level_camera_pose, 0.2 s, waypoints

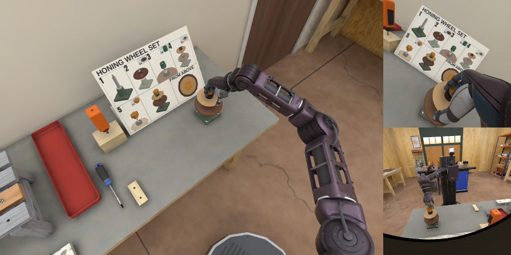R 71 674 516, -15 98 -11, -60 0 80, 33, tips 13 5 104, 17 64 106, 5 37 62, -8 33 55, -18 33 50. Base. Camera 846, -1 87 50, 100 1 0
R518668379485598489440500580033t500500500i500500500m500500500r500500500l500500500 B500500500

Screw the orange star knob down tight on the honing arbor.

R518669384485598489441500580039i499513500l500500499
